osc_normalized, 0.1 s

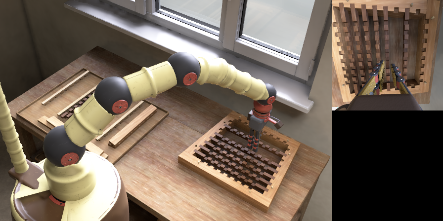R 688 -373 98, 0 0 -100, 100 -2 0, 20. Base. Camera -485 -761 1388, 59 43 -68, 58 -81 0

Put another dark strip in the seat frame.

[-0.009, 0.029, 0.002, 0.001, 0.001, 0.014, 0.99, 0.000, 0.000, 0.000]
